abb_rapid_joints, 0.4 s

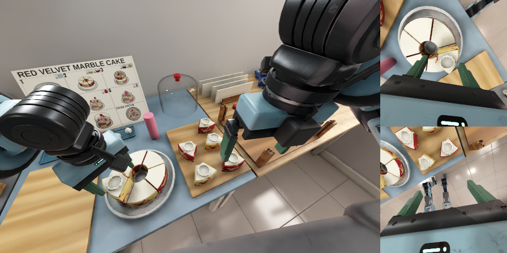R joints 122 37 -55 131 -64 115 -79, 329 -158 243, 0 0 -100, 0 -100 0, 110. L joints 118 44 -77 132 96 -100 -46, 373 161 128, 1 0 -100, -72 69 -1, 75. Torso joints 357. Base. Camera 210 -11 458, 68 -10 -72, -15 -99 0
T_ROB_R: MoveAbsJ [121.7,36.7,-55.4,131.5,-64.3,115.0,-79.2], vmax, fine, tool0;
T_ROB_R: g_MoveTo 110.0;
T_ROB_L: MoveAbsJ [117.7,44.0,-76.8,132.0,95.6,-99.6,-45.5], vmax, fine, tool0;
T_ROB_L: g_MoveTo 75.3;
Set_torso [356.6];
Set_base [0.0,0.0,0.0];

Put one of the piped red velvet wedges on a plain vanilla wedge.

T_ROB_R: MoveAbsJ [121.7,36.7,-55.4,131.5,-64.3,115.0,-79.1], vmax, fine, tool0;
T_ROB_L: MoveAbsJ [119.6,26.7,-79.1,115.0,93.5,-99.7,-48.7], vmax, fine, tool0;
Set_base [-0.2,-0.1,0.0];
